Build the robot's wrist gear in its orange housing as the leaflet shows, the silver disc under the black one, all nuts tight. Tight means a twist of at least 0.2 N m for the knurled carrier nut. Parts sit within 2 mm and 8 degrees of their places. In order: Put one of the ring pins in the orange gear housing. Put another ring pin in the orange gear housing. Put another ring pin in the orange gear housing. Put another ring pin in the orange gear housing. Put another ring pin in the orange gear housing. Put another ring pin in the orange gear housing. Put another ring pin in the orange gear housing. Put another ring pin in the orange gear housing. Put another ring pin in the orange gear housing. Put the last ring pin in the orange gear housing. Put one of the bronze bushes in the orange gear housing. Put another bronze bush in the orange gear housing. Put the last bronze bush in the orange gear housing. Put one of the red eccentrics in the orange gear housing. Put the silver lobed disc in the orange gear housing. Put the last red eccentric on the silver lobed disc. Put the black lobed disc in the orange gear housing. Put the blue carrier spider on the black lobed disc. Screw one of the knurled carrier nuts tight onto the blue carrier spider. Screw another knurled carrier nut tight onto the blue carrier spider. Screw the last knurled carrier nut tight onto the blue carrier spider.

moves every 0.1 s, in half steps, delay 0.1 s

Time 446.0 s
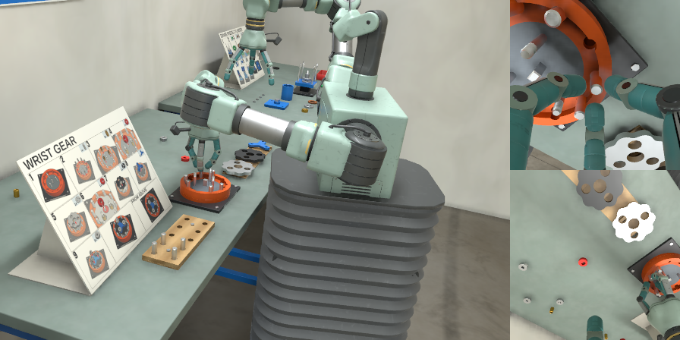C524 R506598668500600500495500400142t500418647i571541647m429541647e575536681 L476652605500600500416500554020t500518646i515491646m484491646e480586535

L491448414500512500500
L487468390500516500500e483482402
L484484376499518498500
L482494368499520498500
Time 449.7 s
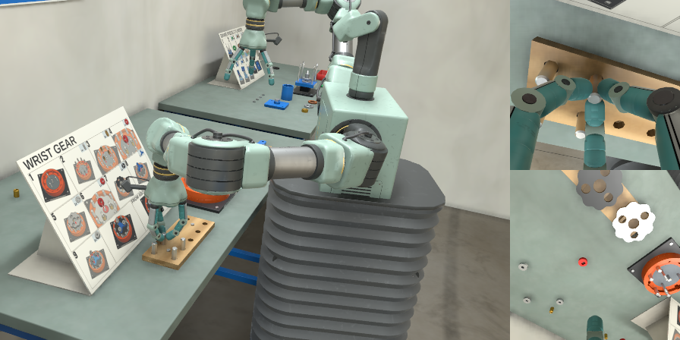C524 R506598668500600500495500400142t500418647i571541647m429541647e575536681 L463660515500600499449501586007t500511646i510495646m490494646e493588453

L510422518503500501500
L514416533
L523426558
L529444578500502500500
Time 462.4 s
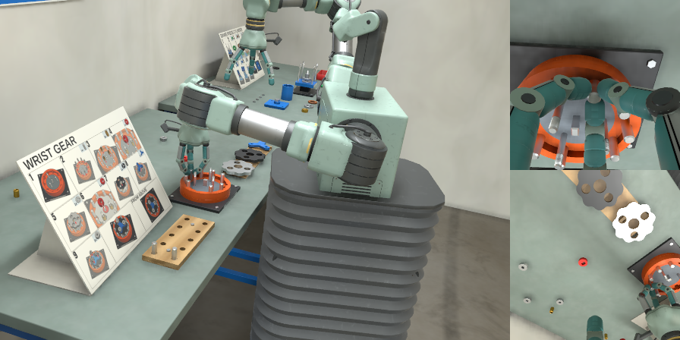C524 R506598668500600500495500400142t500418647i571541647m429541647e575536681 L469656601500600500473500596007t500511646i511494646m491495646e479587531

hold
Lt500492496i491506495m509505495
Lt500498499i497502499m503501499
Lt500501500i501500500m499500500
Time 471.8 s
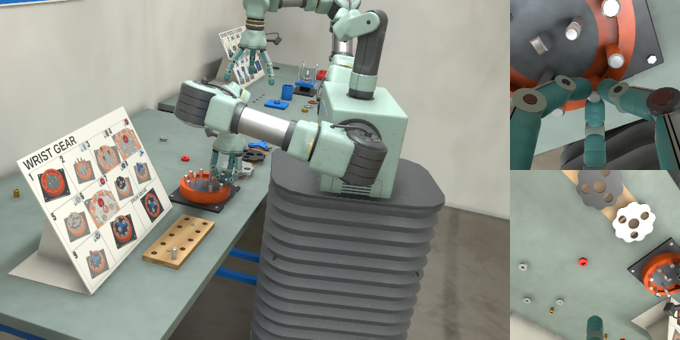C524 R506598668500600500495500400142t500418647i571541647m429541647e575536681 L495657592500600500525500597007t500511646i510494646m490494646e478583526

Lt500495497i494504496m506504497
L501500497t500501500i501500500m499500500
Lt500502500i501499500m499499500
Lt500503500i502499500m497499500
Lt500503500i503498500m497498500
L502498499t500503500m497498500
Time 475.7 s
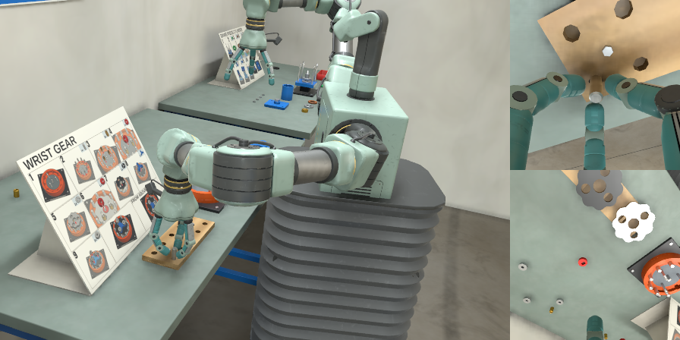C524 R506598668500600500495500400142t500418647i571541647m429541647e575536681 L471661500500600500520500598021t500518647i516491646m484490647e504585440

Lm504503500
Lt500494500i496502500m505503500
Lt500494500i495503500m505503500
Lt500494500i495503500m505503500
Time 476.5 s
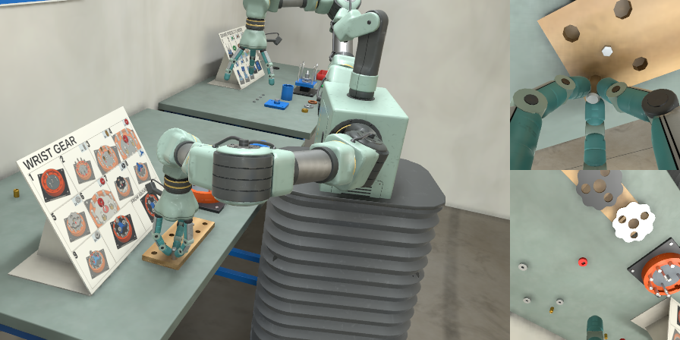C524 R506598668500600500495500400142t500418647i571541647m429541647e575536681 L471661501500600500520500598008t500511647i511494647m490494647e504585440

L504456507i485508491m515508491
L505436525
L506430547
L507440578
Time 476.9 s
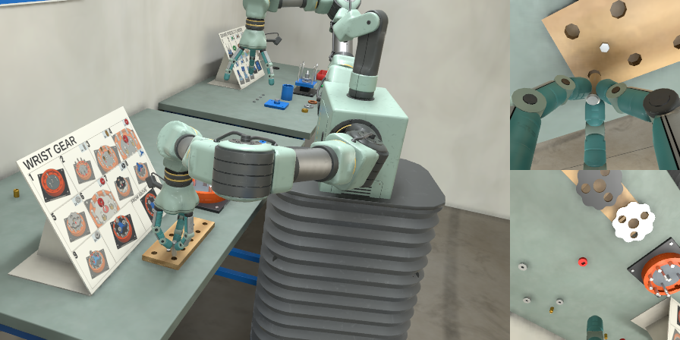C524 R506598668500600500495500400142t500418647i571541647m429541647e575536681 L471655502500600500520500598006t500510646i511494646m490494646e504582441

L509456607
L512470628
L514482636
L513484639
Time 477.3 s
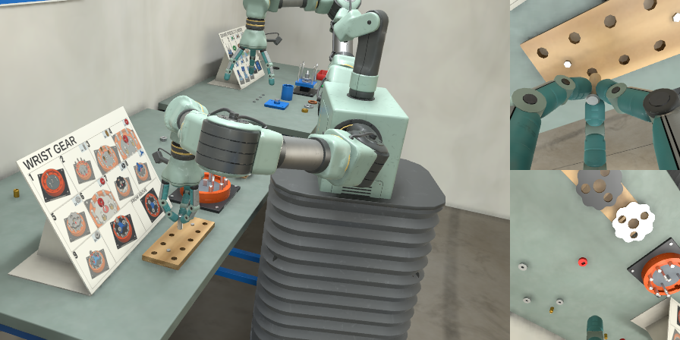C524 R506598668500600500495500400142t500418647i571541647m429541647e575536681 L472647518500600500520500598006t500510646i511494646m490494646e495577453

L513488639
L513486639
L513488639
L514488636
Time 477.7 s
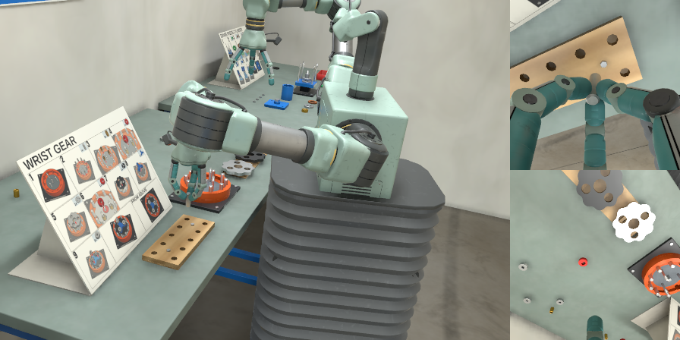C524 R506598668500600500495500400142t500418647i571541647m429541647e575536681 L474645543500600499520501598006t500510646i511494646m490494646e484575474

L514490636
L512498626
L511512611
L508528580
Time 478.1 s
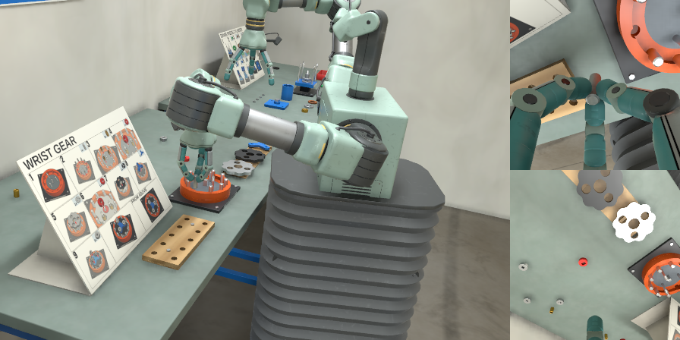C524 R506598668500600500495500400142t500418647i571541647m429541647e575536681 L476644567500600499520501598006t500510646i511494646m490494646e478575497

L505540550
L504538523
hold
Li484507491
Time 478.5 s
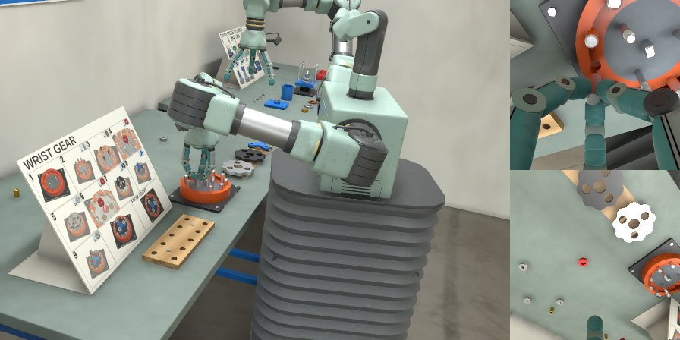C524 R506598668500600500495500400142t500418647i571541647m429541647e575536681 L477650578500600499520500598006t500510646i511494646m490494646e477579509

hold
hold
hold
L501500497
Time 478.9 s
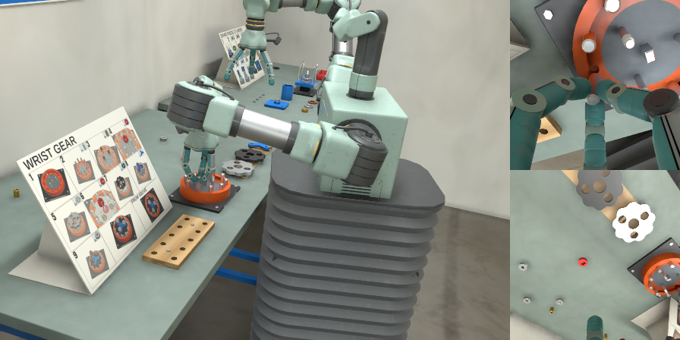C524 R506598668500600500495500400142t500418647i571541647m429541647e575536681 L477651578500600500520500598006t500510646i510494646m490494646e477580509

L498502496
L498506496
L499508498
L502510499
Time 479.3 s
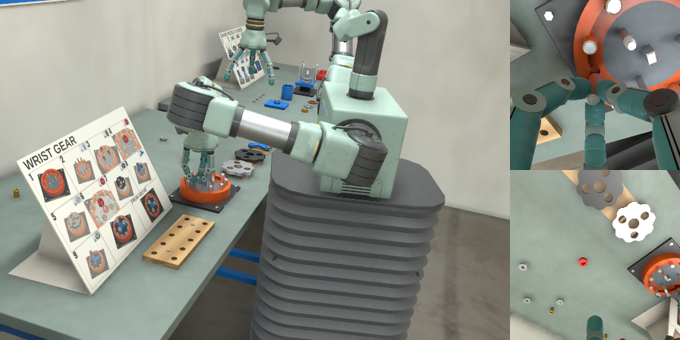C524 R506598668500600500495500400142t500418647i571541647m429541647e575536681 L476652578500600500520500598006t500510646i510494646m490494646e477581509

L502510499
L502510499
L501510497
L503510496
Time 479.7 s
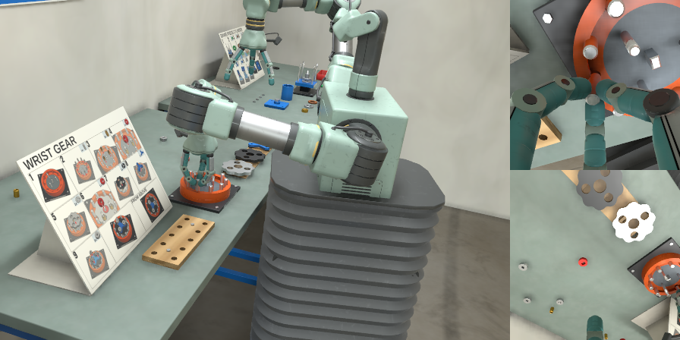C524 R506598668500600500495500400142t500418647i571541647m429541647e575536681 L476654578500600500520500598006t500510646i510494646m490494646e476582509

L503508496
L503508496
L502510499
hold
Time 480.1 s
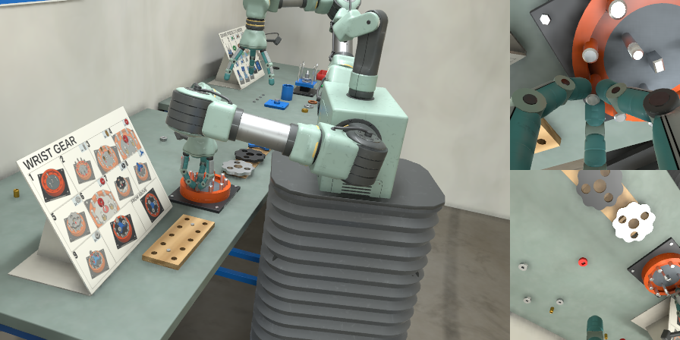C524 R506598668500600500495500400142t500418647i571541647m429541647e575536681 L476656578500600500520500598006t500510646i510494646m490494646e476583509

hold
hold
Lt500490495i485507491m514508491
Lt500495498i493503496m507504496
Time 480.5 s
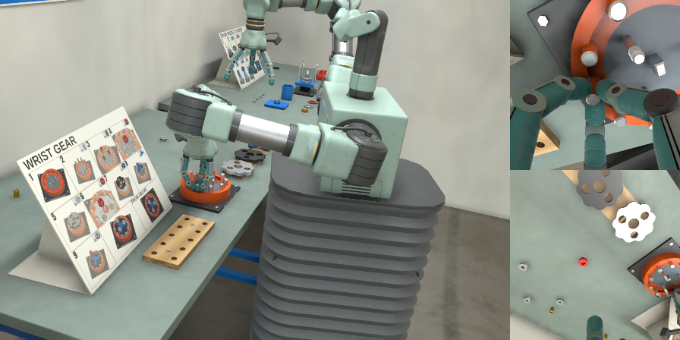C524 R506598668500600500495500400142t500418647i571541647m429541647e575536681 L476657579500600500520500598006t500510646i510494646m490494646e476584509

Lt500501500i500500501m500500501
Lt500501500i501499500m499499500
Lt500502500i502499500m498499500
L503498496t500503499i503498499m497498499
Lt500506499i505497499m495497499
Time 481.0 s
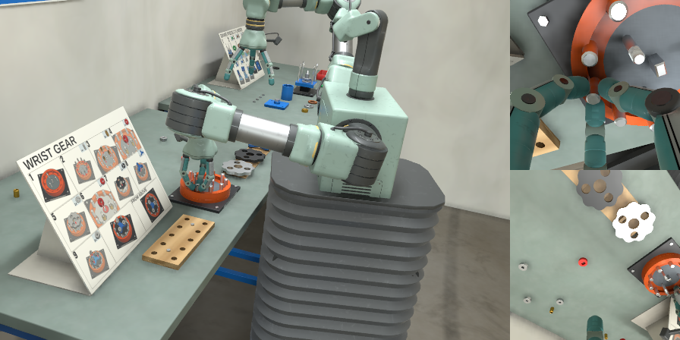C524 R506598668500600500495500400142t500418647i571541647m429541647e575536681 L476657579500600500520500598011t500512647i512493647m488493647e476584509

Lt500505500i503498500m496498500
hold
L502498499
Lt500501500
L502482499
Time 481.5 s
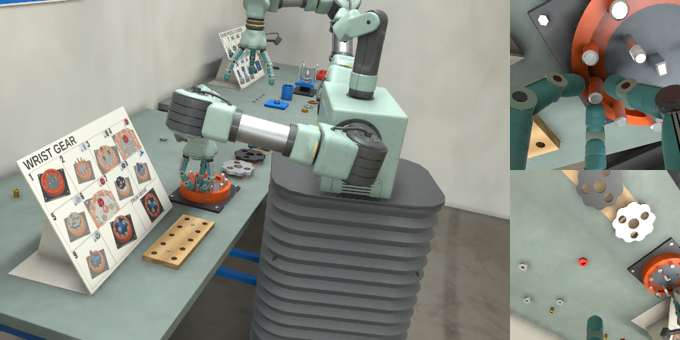C524 R506598668500600500495500400142t500418647i571541647m429541647e575536681 L476657578500600500520500598021t500518646i516491647m484491647e476584509

L502454499
L501428497
L503418496
L504432498
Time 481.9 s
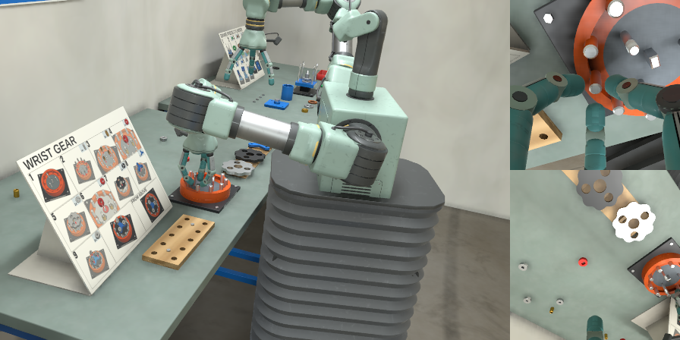C524 R506598668500600500495500400142t500418647i571541647m429541647e575536681 L476651578500600500520500598021t500518646i516491647m484491647e477580509

L504460498
hold
hold
hold
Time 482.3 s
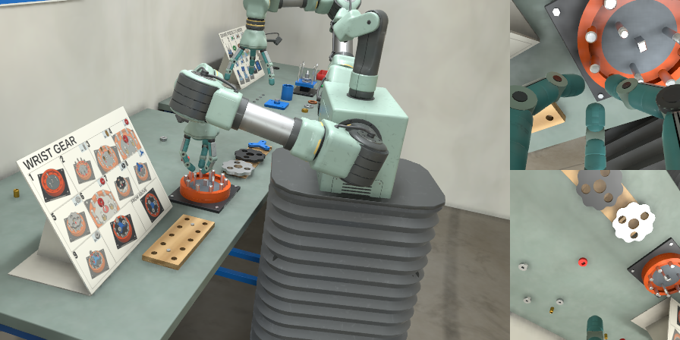C524 R506598668500600500495500400142t500418647i571541647m429541647e575536681 L476643578500600500520500598021t500518646i516491647m484491647e478575509

hold
B499500504
B498499515
B496498529
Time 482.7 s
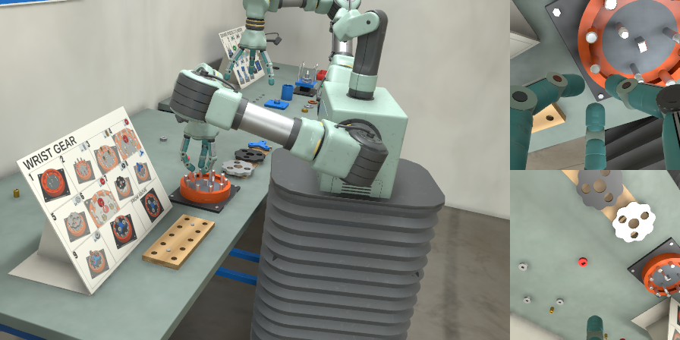C524 R506598668500600500496500400142t500418647i571541647m429541647e575536681 L476643578500600500520500598021t500518646i516491647m484491647e478575508

B493497544
B491496557
B489495567
B489495574
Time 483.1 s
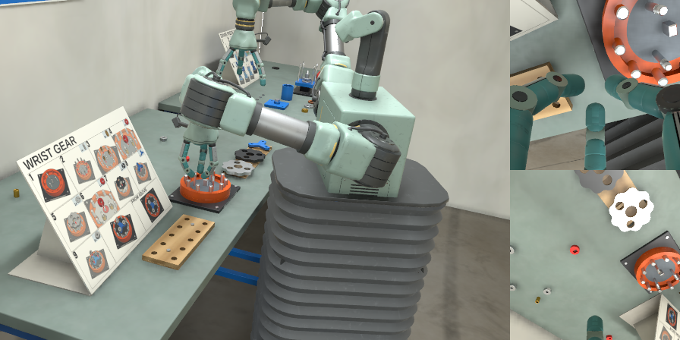C524 R496598660500600500507500400142t500418647i571541647m429541647e564536681 L477643568500600500509500600021t500518646i516491647m484491647e487574498

B488495578
B488494579
B488494575
B490495569
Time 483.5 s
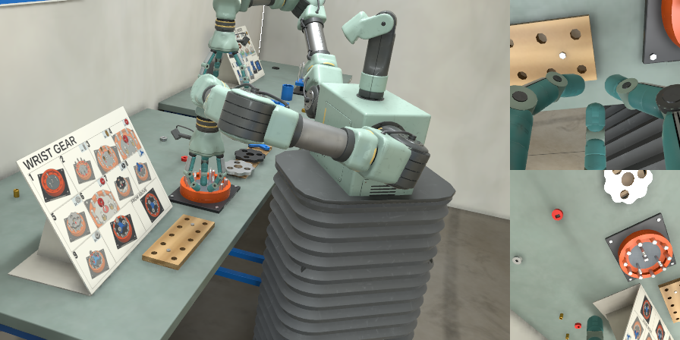C524 R482598642500600500528500404142t500418647i571541647m429541647e543536677 L483643548500600500487500599021t500518646i516491647m484491647e507575482

B491496560
B492497549
B494498535
B497499520
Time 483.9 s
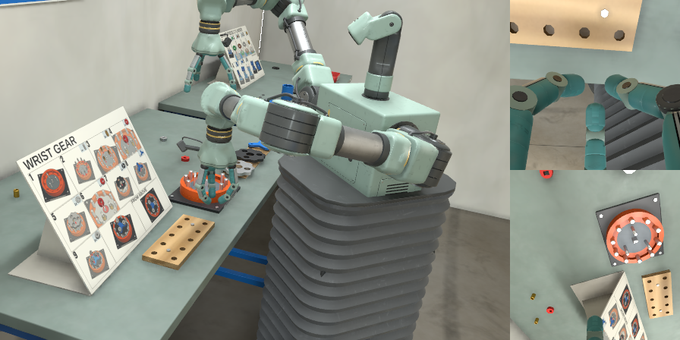C524 R473598626500600500544500410142t500418647i571541647m429541647e527536671 L490643533500600500470500596021t500518646i516491647m484491647e526575473

B499499510
B500497513
B499494527
B499491543
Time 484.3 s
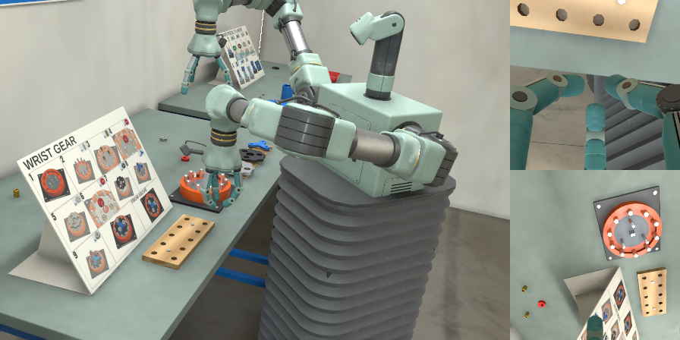C524 R471598621500600500549500413142t500418647i571541647m429541647e523536669 L492643529500600500466500594021t500518646i516491647m484491647e531575471

B498488556
B498486566
B498485574
B498485578
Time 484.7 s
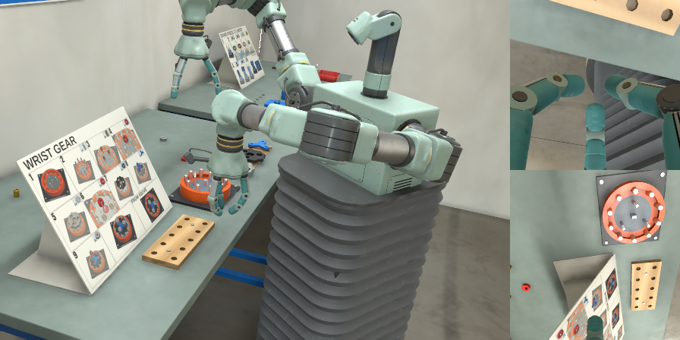C524 R462598607500600500561500421142t500418647i571541647m429541647e507536662 L497643520500600500452500588021t500518646i516491647m484491647e544575468

B498484579
B498485575
B499486569
B499488560
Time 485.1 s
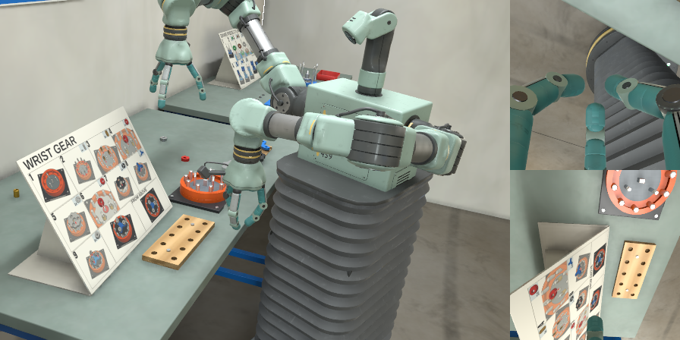C524 R454598585500600500577500436142t500418647i571541647m429541647e486536648 L507643507500600500434500576021t500518646i516491647m484491647e564575466

B499490548
B498493534
B499496518
hold
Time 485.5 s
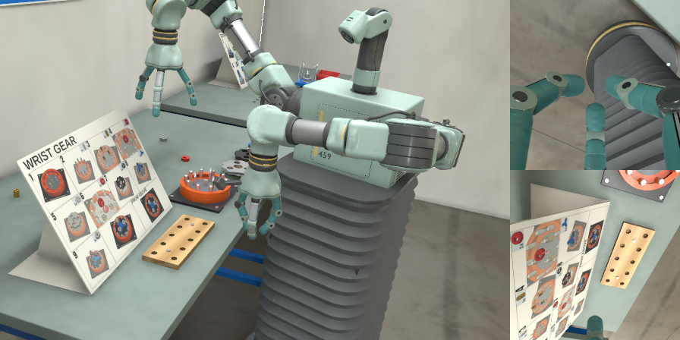C524 R451598569501600500585500447142t500418647i571541647m429541647e474536636 L515643499500600500424500566021t500518646i516491647m484491647e577575467

hold
hold
R501498502t500501500i499500500m501500500 L506498499
R491500516t500509500i492496500m508496500 L525494488
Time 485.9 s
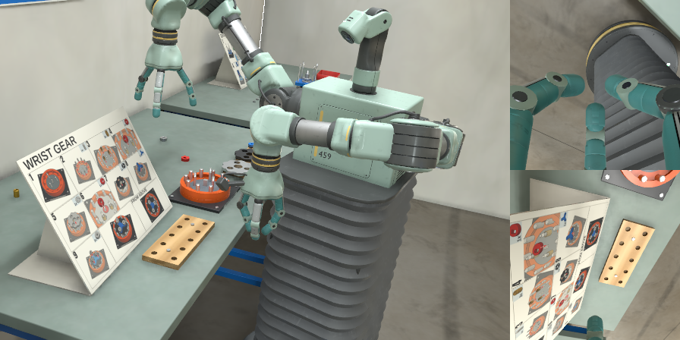C524 R451598568500600500586500448142t500418647i571541647m429541647e473536635 L516643499500600500424500565021t500518646i516491647m484491647e578575467

R480504529500498500500t500512500i490494500m510494500 L550490475
R470506542t500511500i491494500m509494500 L577486457
R469506542t500508499i491495499m509495499 L595484448
R467506543501498502500t500506500i491495500m509495500 L604482440
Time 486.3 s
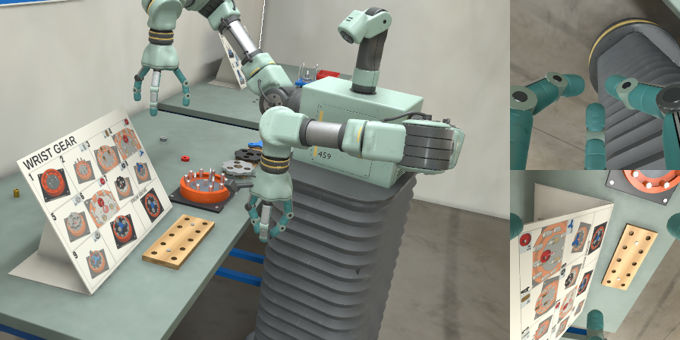C524 R448599572501600500586499449124t500430647i561535647m439535647e473538638 L522642495500600500424500565021t500518646i516491647m484491647e585573464

R466508542t500505500i491495500m509495500 L606482439
R467508543501498502500t500506500i490494500m510494500 L606482439
R467508543501498502500t500507500i490494500m510494500 L605484442
R465508544t500508500i490494500m510494500 L605482442
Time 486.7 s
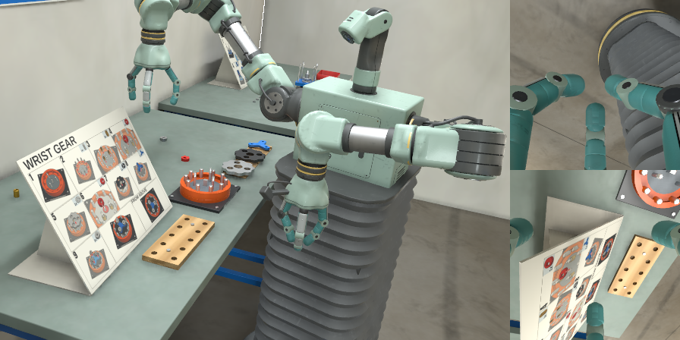C524 R442600579500600500586500450102t500438647i550529647m450529647e473540642 L540639485499600500424500565021t500518646i516491647m484491647e605571458

R464508543500498500500t500508500i490494500m510494500 L603482443
R465510540500496500500t500508500i490494500m510494500 L595484448
R464510538t500508500i490494500m510494500 L579488456
R462512535t500509500i489494500m511494500 L552492474
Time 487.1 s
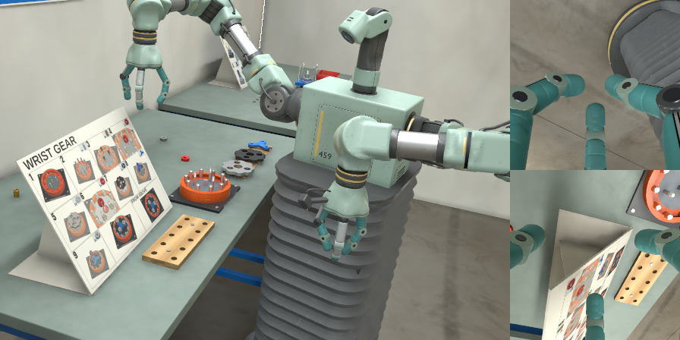C524 R435602586500600500587500451077t500448647i538522647m462522647e474543646 L557637475499600500424500565021t500518646i516491647m484491647e625570456

R458514532501498502500t500512500i489494500m511494500
R456516529t500512500i489494500m511494500
R454518525t500512500i490494500m510494500
R454520521500498500500t500512500i495497500m505497500
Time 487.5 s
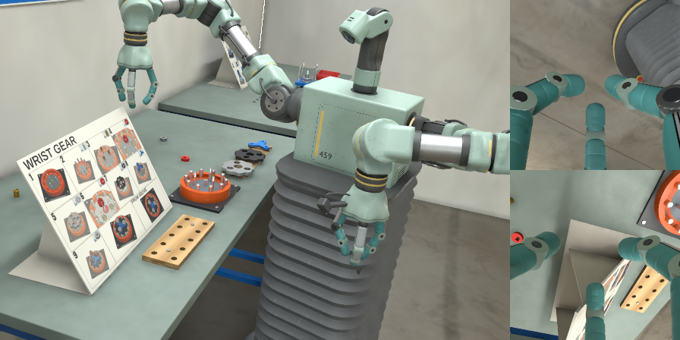C524 R428605592500600500588500452049t500461647i525515647m475515647e472545647 L564636471500600500424500565021t500518646i516491647m484491647e632570457

R454522516t500513500i496498500m504498500
R455522514501498502500t500503499i495497498m505497498
R455522509501498502500t500510496i485491493m515491493
R456524506t500502499i497498499m502498499
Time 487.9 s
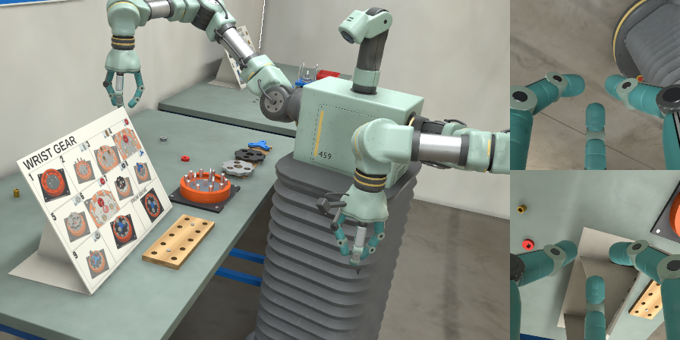C524 R419609595500600500588500453029t500475647i518511647m482511647e469548645 L563636471500600500424500565021t500518646i516491647m484491647e632570457

R455524502500498500500t500511497i490494495m510494495
R454526500500498500500t500498502i508504503m492504503
R455526497t500500501i501501500m499501500
R455526497499496503500t500497503i509505504m492505504
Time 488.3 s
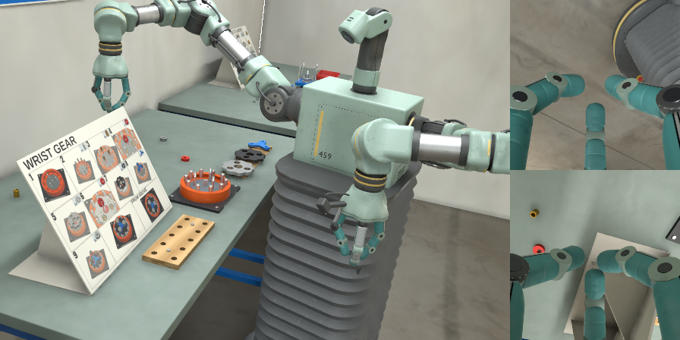C524 R411614595501600500589499454011t500482644i510505643m490505643e464551642 L563636471500600500424500565021t500518646i516491647m484491647e632570457

R455526497t500500501i505503502
R455526497
R457528496500498500500
R459530495
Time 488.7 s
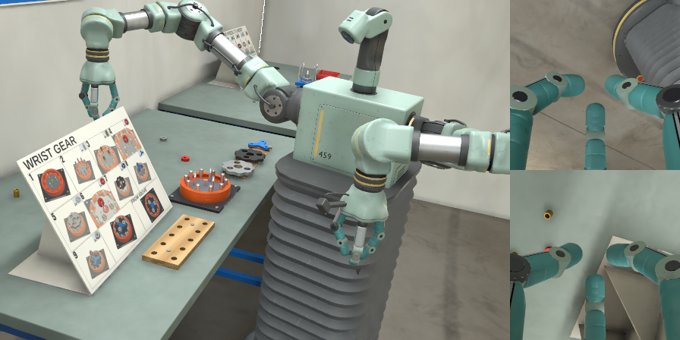C524 R402619595500600500590500456025t500479647i517510646m483510647e459555638 L563636471500600500424500565021t500518646i516491647m484491647e632570457

R459530495500498500500
R459532493
R459532493499498503500
R461534492499498503500
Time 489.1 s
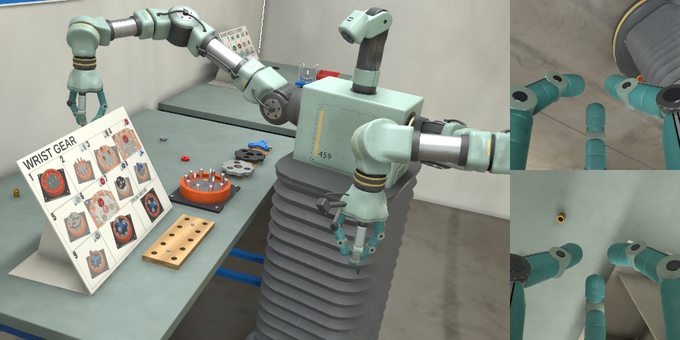C524 R394625594501600500590499457025t500479647i518510646m482510647e454559632 L563636471500600500424500565021t500518646i516491647m484491647e632570457

R464534493
R467538491500498500500
R471540489500496500500
R474544489
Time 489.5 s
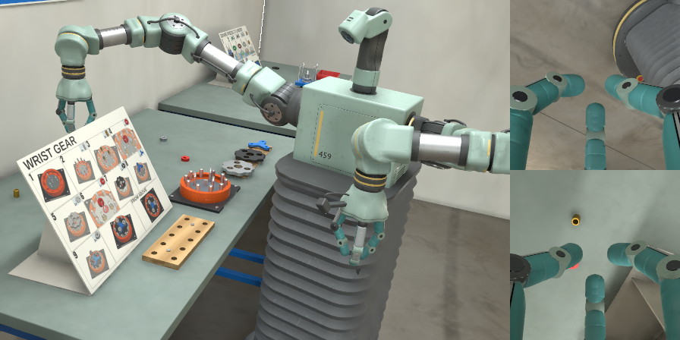C524 R387632592500600500591500458025t500479647i518510646m482510647e449564626 L563636471500600500424500565021t500518646i516491647m484491647e632570457

R479544491
R483546494499498503500
R487548493
R491550496
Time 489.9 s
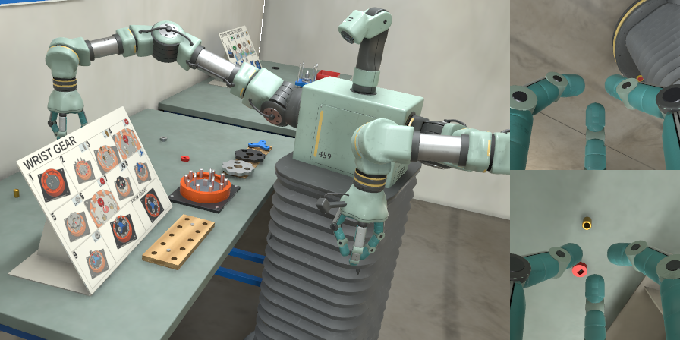C524 R383640590501600500591500459026t500479647i518510646m482510647e446569621 L563636471500600500424500565021t500518646i516491647m484491647e632570457

R494552497
R497552499
R500550500
R503534501500500500500
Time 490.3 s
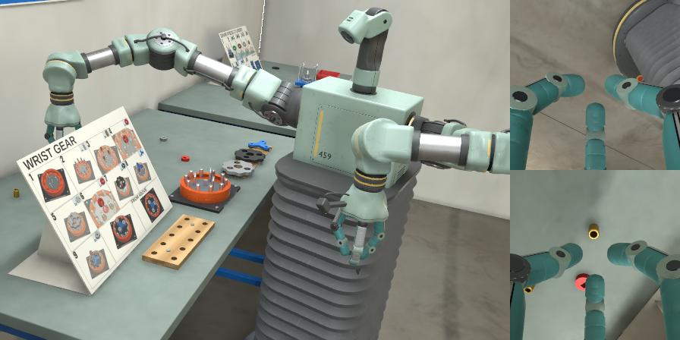C524 R381650589500600500592500460026t500479647i518510646m482510647e443574618 L563636471500600500424500565021t500518646i516491647m484491647e632570457

hold
hold
hold
hold
hold
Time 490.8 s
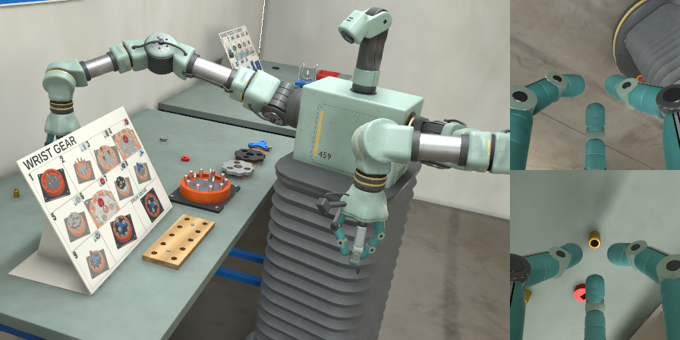C524 R380654589500600500592500460026t500479647i518510646m482510647e443576618 L563636471500600500424500565021t500518646i516491647m484491647e632570457

R505494502
R507492501
hold
hold
hold
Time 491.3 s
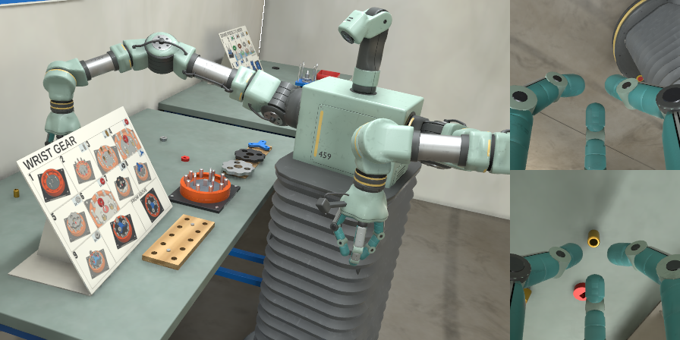C524 R381654589500600500592500460026t500479647i518510646m482510647e443576618 L563636471500600500424500565021t500518646i516491647m484491647e632570457

R505498502
R503516501e496518497
R501536502
R501548502
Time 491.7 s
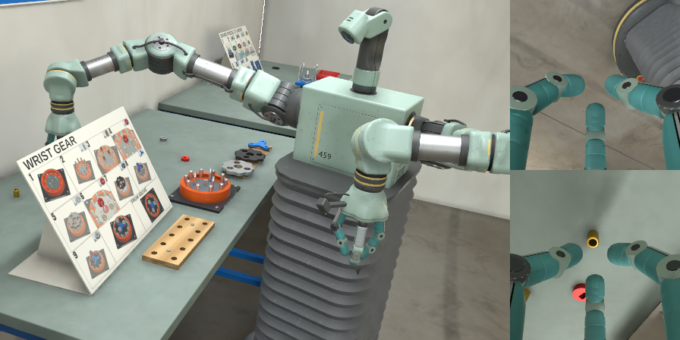C524 R381655589500600500592500460026t500479647i518510646m482510647e443576619 L563636471500600500424500565021t500518646i516491647m484491647e632570457

R501544502
R503536501
R503528501
R505516502
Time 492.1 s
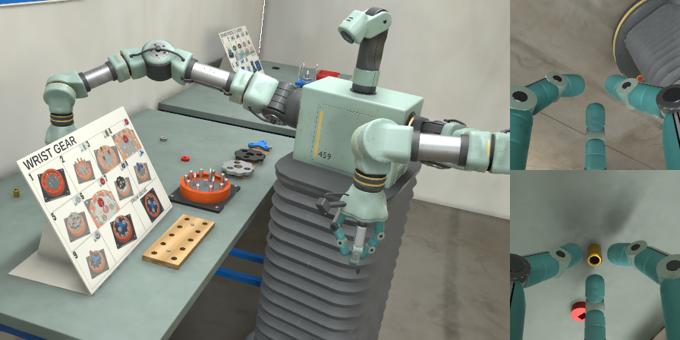C524 R380664589500600500592500460026t500479647i518510646m482510647e442581617 L563636471500600500424500565021t500518646i516491647m484491647e632570457

R504506503
hold
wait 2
Rt500505500i496498500m505497500
hold
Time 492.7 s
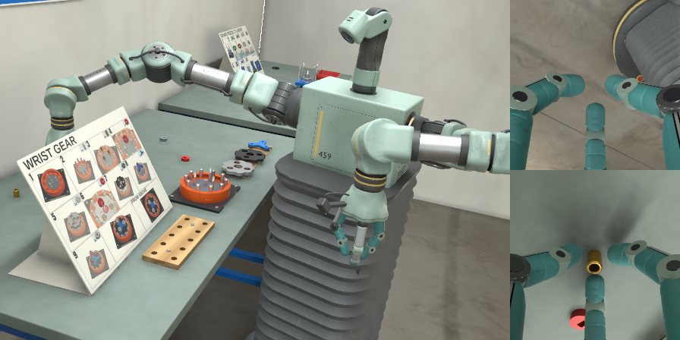C524 R380666589500600500592500460026t500479647i518510646m482510647e441583617 L563636471500600500424500565021t500518646i516491647m484491647e632570457

Rt500505500i496498500m505497500
Rt500505500i496498500m505497500
Rt500505500i496498500m505497500
Rt500505500i496498500m505497499
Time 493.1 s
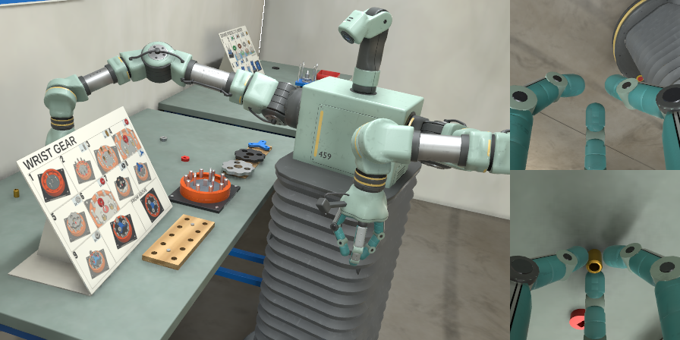C524 R380666589500600500592500460014t500485647i514508646m488507647e441583617 L563636471500600500424500565021t500518646i516491647m484491647e632570457

Rt500502499i498499499m504498498
Rt500506496i492495495m509495494
Rt500510494i487492492m514492491
Rt500512494i485492491m515491490
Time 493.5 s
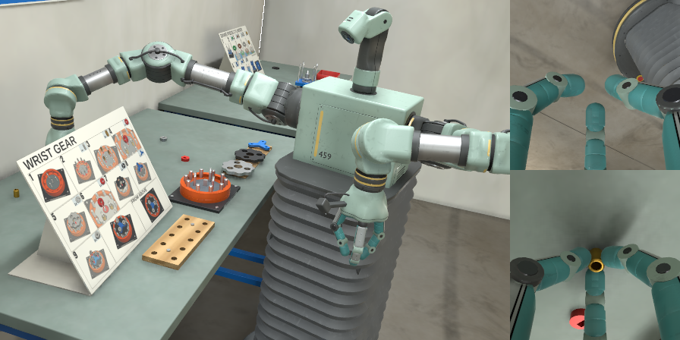C524 R380666589500600500592500460010t500488647i513507647m490506647e441582617 L563636471500600500424500565021t500518646i516491647m484491647e632570457

R504480500
R504454500
R504422500t500510495
R504398503
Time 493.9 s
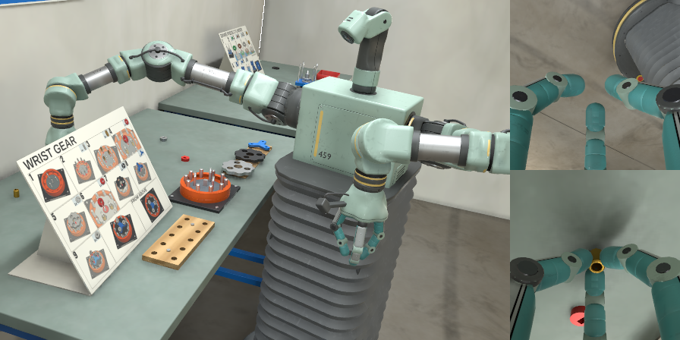C524 R380663589500600500592500460008t500489646i512507646m490505646e442581618 L563636471500600500424500565021t500518646i516491647m484491647e632570457

R505392502
R504398503
R504424500
R503456501
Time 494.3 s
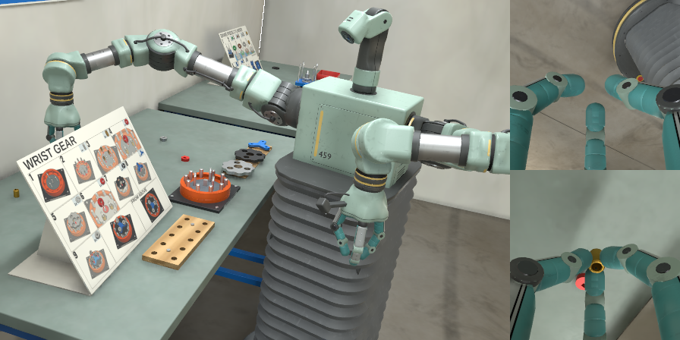C524 R381646589500600500592500460008t500489646i512506646m490505646e444573619 L563636471500600500424500565021t500518646i516491647m484491647e632570457

hold
R504494503
hold
hold
